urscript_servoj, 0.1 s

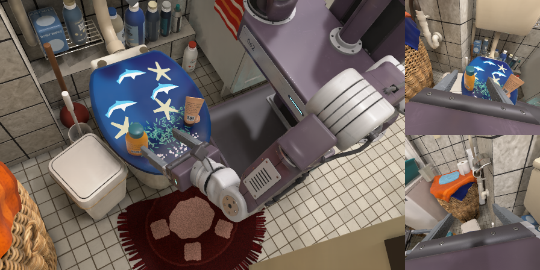R joints 38 -6 143 101 38 54, 443 -286 842, 86 9 -50, 7 -100 -5, 110. L joints 7 53 105 84 60 17, 480 14 636, 20 -84 -50, -98 -16 -11, 80. Torso joints 380. Camera 654 297 1361, -33 -32 -89, -86 49 15
servoj([0.6590, -0.1038, 2.4983, 1.7706, 0.6578, 0.9373]) # right
rq_move(0) # right
servoj([0.1271, 0.9333, 1.8412, 1.4591, 1.0492, 0.2953]) # left
rq_move(70) # left
set_torso([0.380])

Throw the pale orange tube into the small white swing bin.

servoj([0.6603, -0.1027, 2.4976, 1.7688, 0.6601, 0.9378]) # right
servoj([0.0203, 0.9273, 1.7454, 1.3925, 0.9295, 0.5439]) # left
